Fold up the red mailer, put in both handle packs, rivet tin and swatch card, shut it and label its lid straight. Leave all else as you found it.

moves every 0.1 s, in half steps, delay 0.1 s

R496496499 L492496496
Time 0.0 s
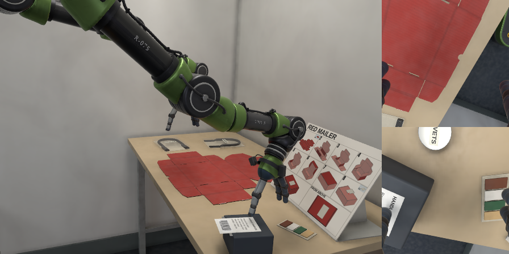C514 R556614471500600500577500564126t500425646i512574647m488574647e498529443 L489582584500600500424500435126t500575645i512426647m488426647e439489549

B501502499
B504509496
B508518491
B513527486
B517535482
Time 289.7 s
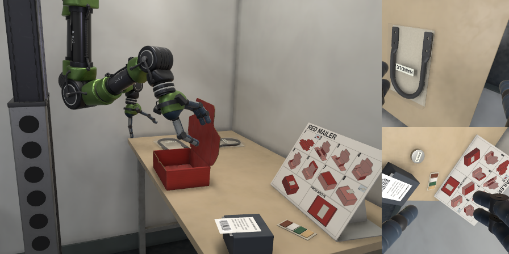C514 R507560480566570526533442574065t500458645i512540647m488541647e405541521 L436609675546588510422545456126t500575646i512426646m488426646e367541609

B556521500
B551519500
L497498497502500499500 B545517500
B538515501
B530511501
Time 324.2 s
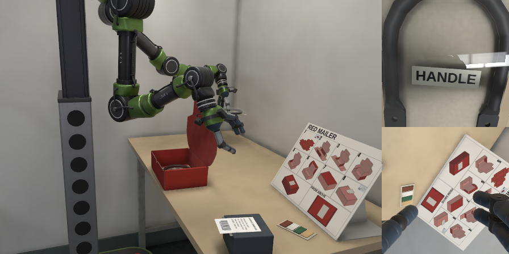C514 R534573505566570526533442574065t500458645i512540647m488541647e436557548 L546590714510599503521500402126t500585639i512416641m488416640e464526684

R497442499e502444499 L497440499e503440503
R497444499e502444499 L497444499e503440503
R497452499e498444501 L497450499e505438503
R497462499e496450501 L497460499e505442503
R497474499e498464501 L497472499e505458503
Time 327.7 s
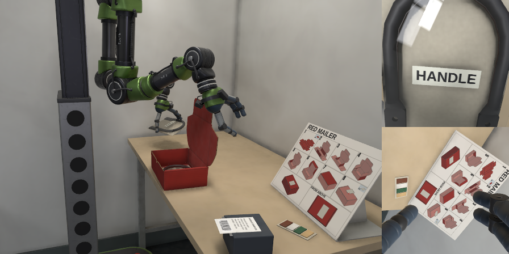C514 R534560505566570526533442574065t500458645i512540647m488541647e436541548 L464607689532594512428532439126t500585639i512417641m488416640e395541637

L451502440504532494500
L460500441506532494500
L468500439504532494500
L482500430504528494500
L493500418503524497500
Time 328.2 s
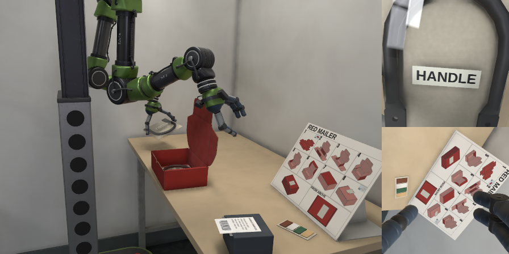C514 R534560505566570526533442574065t500458645i512540647m488541647e436541548 L457607678537593508418536456126t500585639i512417641m488416640e384538629

L504500406501516497500
L513498397499512498500
L518498393497508499500
L521496390498508501500
L524496391498508501500
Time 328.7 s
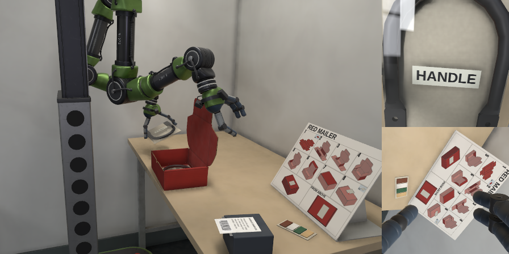C514 R534560505566570526533442574065t500458645i512540647m488541647e436541548 L458607658538592505414538465126t500585639i512417641m488417640e372535633

L525496389
L528496390497506499500
L528496390497506499500
L530494392497508499500
L532494391
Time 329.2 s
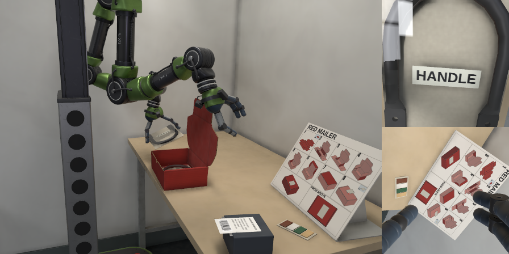C514 R534560505566570526533442574065t500458645i512540647m488541647e435541548 L464607635539592503413538470126t500585639i512417641m488417640e372536648

L532496391498506501500
L535496392
L539496393
L542496394
L544496395499500503500
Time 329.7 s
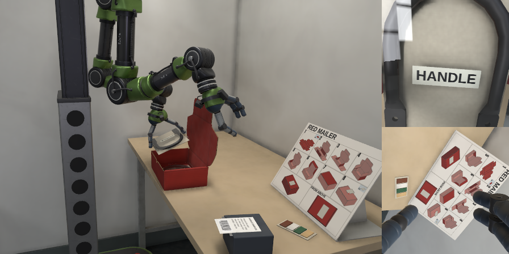C514 R534560505566570526533442574065t500458645i512540647m488541647e435541548 L472606611539592502412538472126t500585639i512417641m488417640e389540653

R498500501 L544496395
L545494397
L543496400
L538496416498500501500
L528496436
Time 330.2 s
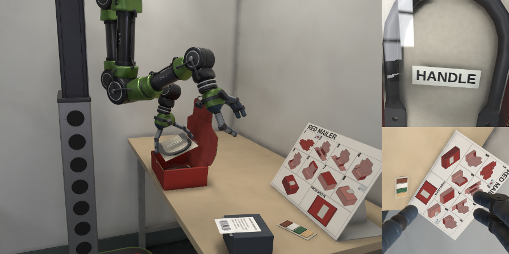C514 R534560505566570526533442574065t500458645i512540647m488541647e435541548 L481606590538593502411537472126t500585639i512417641m488417640e406542644

L516496463
hold
L501498496498500501500i500531509m500524508
L498498501
hold
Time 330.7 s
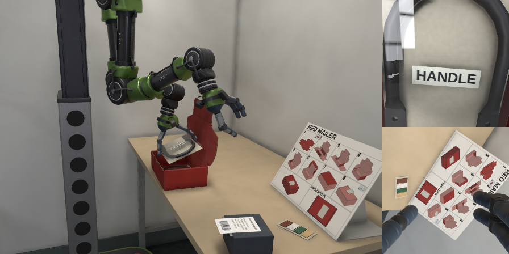C514 R534560505566570526533442574065t500458645i512540647m488541647e435541548 L484606585537593501411536472126t500585639i512417641m488417641e410541641

hold
R498498501
hold
L497498503
hold
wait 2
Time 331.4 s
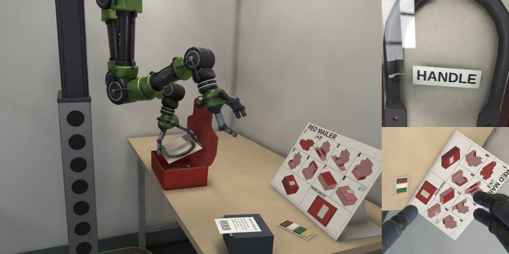C514 R534560505566570526533442574065t500458645i512540647m488541647e436541548 L484605585537593501411536472126t500586638i512417641m488417641e410541641

hold
L498510501
L498520501
L498534501
L498544501
L499552503
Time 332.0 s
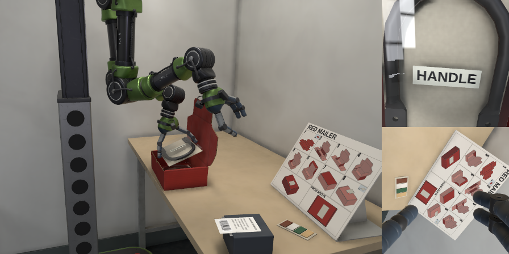C514 R534560505566570526533442574065t500458645i512540647m488541647e436541548 L484610585537593501411536471126t500586638i512417641m488417641e410541641

L499554503
L499554503
L498552501
L498544501
L497532503
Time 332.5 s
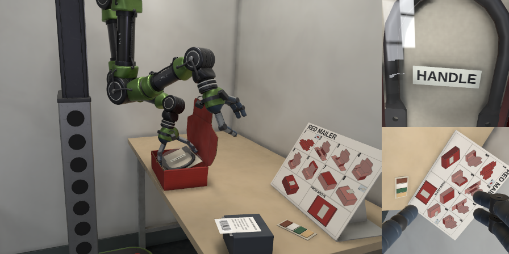C514 R534560505566570526533442574065t500458645i512540647m488541647e436541548 L484622585537593501411536472126t500586638i512417641m488417641e412541640

L497518503
hold
Lt500465511m500522508
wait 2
L498502501
L498504501
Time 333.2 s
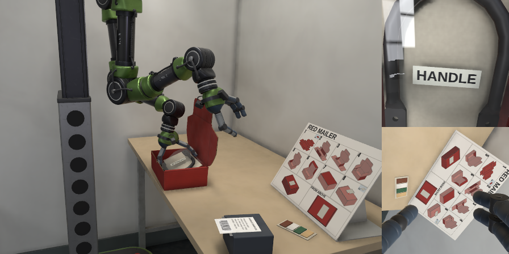C514 R534560505566570526533442574065t500458645i512540647m488541647e436541548 L484624586537593501411536471126t500585638i512417641m488417641e412541639

L497508499
L497508499
L497510499
L498508501
L498508501
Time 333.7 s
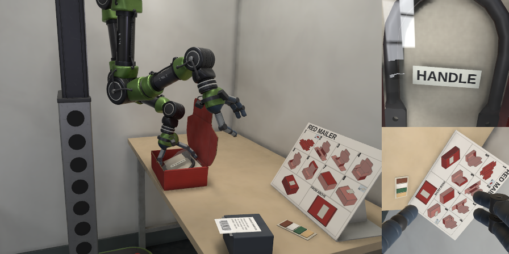C514 R534560505566570526533442574065t500458645i512540647m488541647e436541548 L484626585537593501411536472126t500585638i512417641m488417641e413541639

L496498501
hold
hold
L499498503
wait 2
L498500501t500476509i500521508m500515506
